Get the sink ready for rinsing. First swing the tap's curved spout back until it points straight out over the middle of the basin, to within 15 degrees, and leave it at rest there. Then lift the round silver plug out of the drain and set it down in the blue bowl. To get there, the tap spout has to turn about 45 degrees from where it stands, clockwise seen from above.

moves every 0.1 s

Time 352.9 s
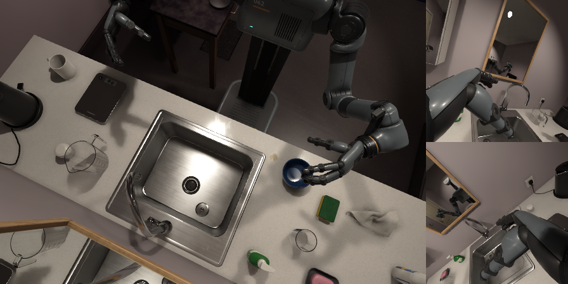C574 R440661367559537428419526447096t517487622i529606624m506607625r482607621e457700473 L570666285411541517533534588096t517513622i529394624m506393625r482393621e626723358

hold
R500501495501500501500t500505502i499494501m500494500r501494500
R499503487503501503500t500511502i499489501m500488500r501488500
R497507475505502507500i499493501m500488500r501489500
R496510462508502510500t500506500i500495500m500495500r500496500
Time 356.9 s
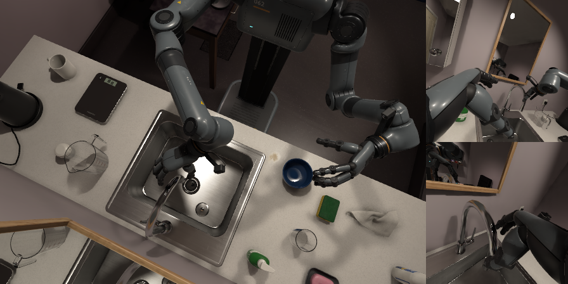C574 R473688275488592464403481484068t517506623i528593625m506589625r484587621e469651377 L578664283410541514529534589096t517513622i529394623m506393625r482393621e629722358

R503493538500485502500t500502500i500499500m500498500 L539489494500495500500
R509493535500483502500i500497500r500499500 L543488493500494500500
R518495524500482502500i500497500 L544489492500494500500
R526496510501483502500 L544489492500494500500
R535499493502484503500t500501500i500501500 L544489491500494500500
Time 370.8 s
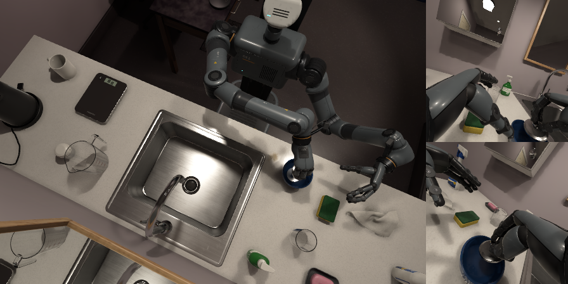C574 R590737287514595472499472404008t518533623i524557624m506558625r487552621e505712366 L626725274409541493508534594096t517513622i529394623m506393625r482393621e646783352

hold
hold
hold
R499507501
R499515501
R498524500
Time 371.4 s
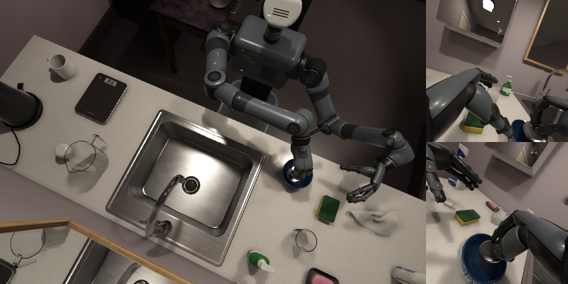C574 R590740287514595472499472404008t517533623i524556624m506558625r487552621e504713366 L626725274409541493508534594096t517513622i529394623m506393625r482393621e646783352

R498531500
R499529500
R499524501
R499517501t499514496m500490495
R499512501
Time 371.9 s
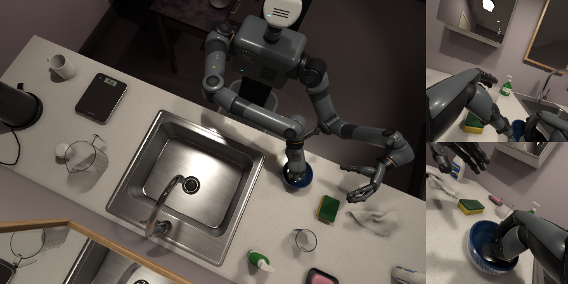C574 R589753287514595472499472404008t517533623i524556624m506558625r487552621e502718365 L626725274409541493508534594096t517513622i529394623m506393625r482393621e646783352

Rt500515495i499491496
R502506500t501518494i499491496
Rt501521492i499489495m500489494
Rt502522492
Rt501519494i499490496m500490495
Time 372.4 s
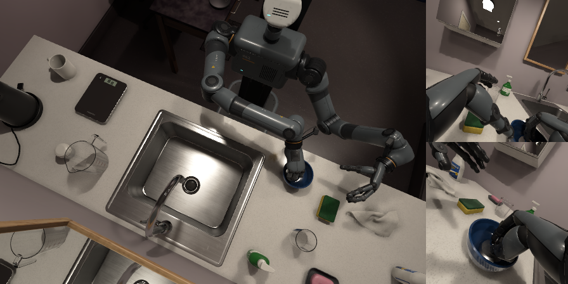C574 R588754287515595471498471404008t516533623i524556624m506558625r487552621e502719365 L626725274409541493508534594096t517513622i529394623m506393625r482393621e646783352

R502503499t500508498i500496499m500496498
R502501499t500499500i500501500m500501500
Rt500499500r500501500
R501501500t500498500i500502500m500501500r500503500
Rt500498499i500503500m500501499r500504500
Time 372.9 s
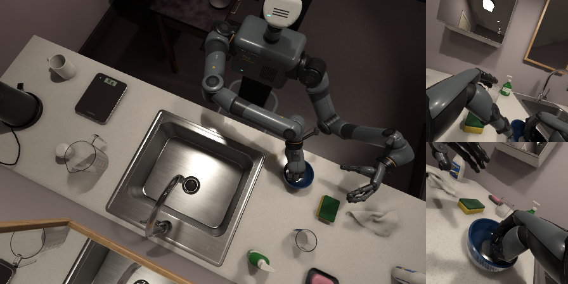C574 R589754287514595472499472404012t516531623i524557624m506560625r487553621e502719365 L626725274409541493508534594096t517513622i529394623m506393625r482393621e646783352

Rt500496500i501506501m500504500r500506500
R501494500t500491500i501514501m500509499r499513500e501501500 L500500500
R500486500t501486501i502521501m500515499r498517500
R500475501t501490500i501515500m500514499
R499465501i501506500m500508500r499510500
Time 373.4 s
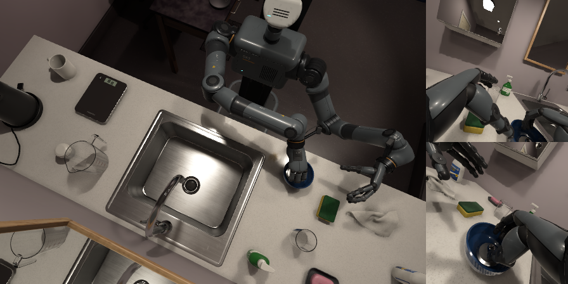C574 R589748287514595472499472404042t517518624i526577625m506575624r485572621e503717365 L626725274409541493508534594096t517513622i529394623m506393625r482393621e646783352

R497460505t500498500r499506500
R495458511
R492459517
R489462522
R489469521e487489506
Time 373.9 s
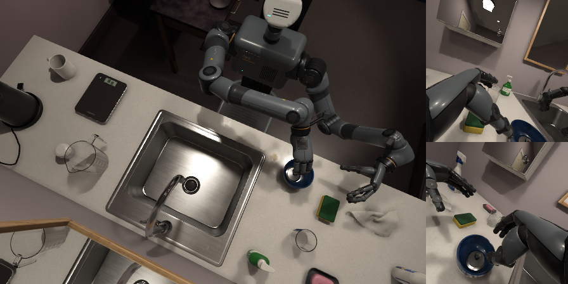C574 R586727294514595472499472404046t517516624i526578625m506578624r485578621e499707369 L626725274409541493508534594096t517513622i529394623m506393625r482393621e646783352

R490475518
R493483513
R496488509
R498494505
R499498502
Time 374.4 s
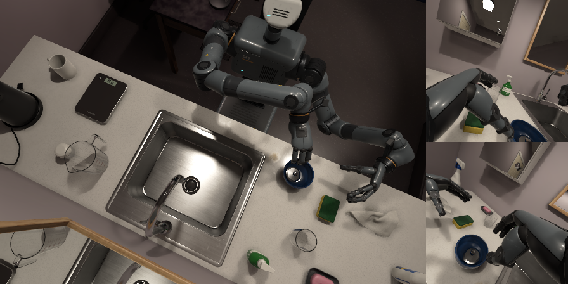C574 R582718300514595472499472404046t517516624i526578625m506578624r485578621e496703371 L626725274409541493508534594096t517513622i529394623m506393625r482393621e646784352

hold
hold
hold
hold
hold
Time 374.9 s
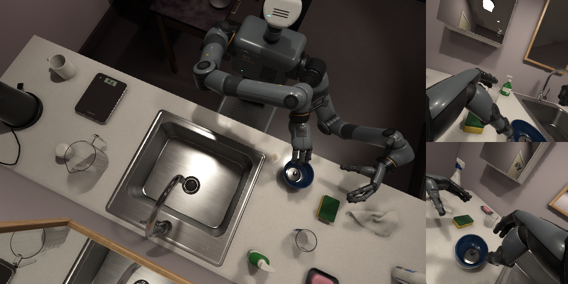C574 R582718301514595472499472404046t517516624i526578625m506578624r485578621e496703370 L626725274409541493508534594096t517513622i529394623m506393625r482393621e646784352

hold
hold
hold
hold
hold
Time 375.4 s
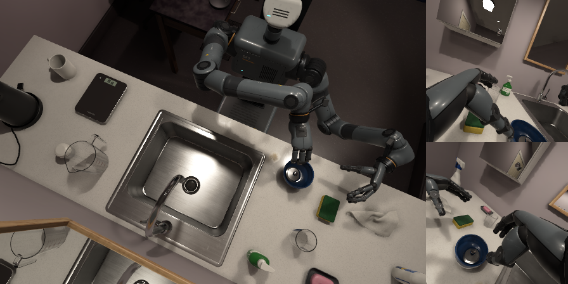C574 R582718300514595472499472404046t517516624i526578625m506578624r485578621e496703370 L626725274409541493508534594096t517513622i529394623m506393625r482393621e646784352

done
